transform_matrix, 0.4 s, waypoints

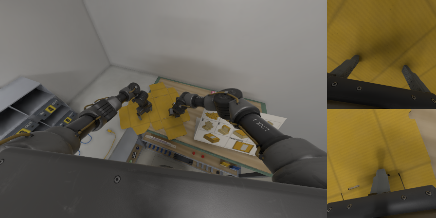R 592 -25 27, 33 10 -94, 29 -96 0, 0. L 563 207 24, 1 1 -100, 83 -56 0, 109. Base. Head 7 56. Camera 117 8 788, 56 7 -83, 12 -99 0
right matrix: 0.899 0.288 0.331 0.592 0.270 -0.958 0.099 -0.025 0.345 0.000 -0.939 0.027; gripper: 0.000
left matrix: 0.558 0.830 0.006 0.563 0.830 -0.558 0.007 0.207 0.009 0.001 -1.000 0.024; gripper: 0.109
base: 0.000 0.000 0.000
head: 0.120 0.978

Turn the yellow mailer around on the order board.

right matrix: 0.913 0.268 0.308 0.563 0.253 -0.963 0.090 -0.028 0.321 -0.004 -0.947 0.017
left matrix: 0.637 0.770 0.003 0.560 0.770 -0.637 0.004 0.208 0.005 0.000 -1.000 0.017; gripper: 0.110
head: 0.118 0.976
